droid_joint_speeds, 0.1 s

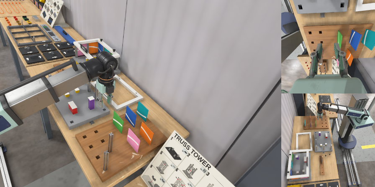R joints 100 104 115 113 0 -104 -89, -66 -658 184, 0 0 -100, -20 -98 0, 36. Torso joints 604. Base. Camera -575 -186 805, 44 -66 -61, -75 -64 15

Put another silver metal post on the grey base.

[0.36, 0.04, -0.032, -0.032, 0.00, -0.04, -0.36, 0.62, 0.000, 0.000, 0.000, 0.00]
